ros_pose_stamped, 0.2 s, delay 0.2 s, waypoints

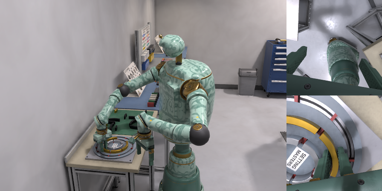R 510 -75 886, -1 0 -100, 89 46 -1, 17. L 337 297 1024, 0 0 -100, 27 -96 0, 110. Base. Camera 634 1437 1804, -24 -91 -35, -96 26 -3
right_pose: {position: {x: 0.5101, y: -0.0748, z: 0.8857}, orientation: {x: -0.518, y: -0.856, z: 0.002, w: 0.002}}
right_gripper: {position: 0.0172}
left_pose: {position: {x: 0.3366, y: 0.2967, z: 1.0236}, orientation: {x: -0.991, y: -0.137, z: 0.000, w: 0.001}}
left_gripper: {position: 0.1100}
base: {forward: 0.0000, left: 0.0000, turn_left: 0.000}

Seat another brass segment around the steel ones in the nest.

right_pose: {position: {x: 0.5098, y: -0.0746, z: 0.8933}, orientation: {x: -0.521, y: -0.854, z: 0.000, w: 0.000}}
right_gripper: {position: 0.0253}
left_pose: {position: {x: 0.3366, y: 0.2967, z: 1.0235}, orientation: {x: -0.991, y: -0.136, z: 0.002, w: -0.002}}
base: {forward: -0.0004, left: -0.0001, turn_left: -0.001}
